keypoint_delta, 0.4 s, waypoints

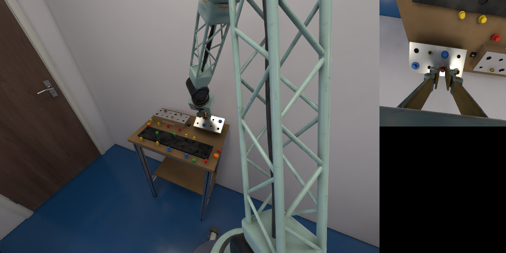R 110 528 757, 23 82 52, -91 0 40, 18. Base. Head -21 39. Camera 1523, 0 63 78, 100 0 0

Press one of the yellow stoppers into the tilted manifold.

R500500500508500497491500504 B500500500 E500500
